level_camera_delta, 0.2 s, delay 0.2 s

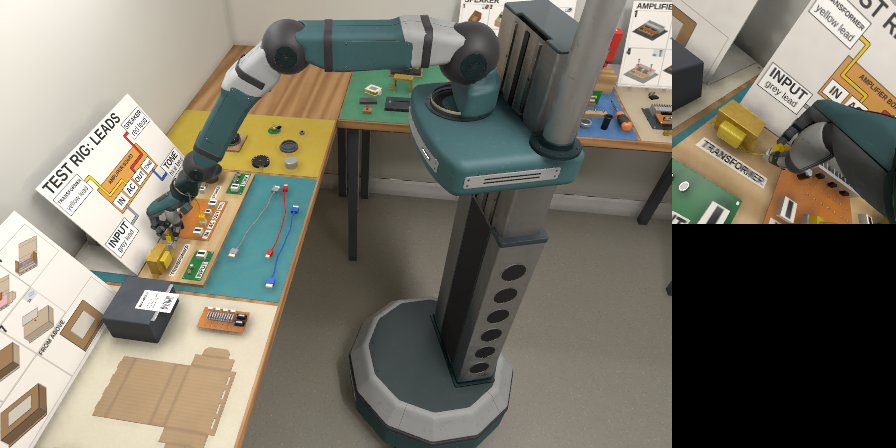R -444 859 864, -2 99 -12, -99 0 17, 5, tips 15 33 125, 16 62 126, 6 44 76. Base. Camera 1711, -1 69 72, 100 2 0

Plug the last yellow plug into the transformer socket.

R500505499500500500495t502516495i503483495m500500496 B500500500
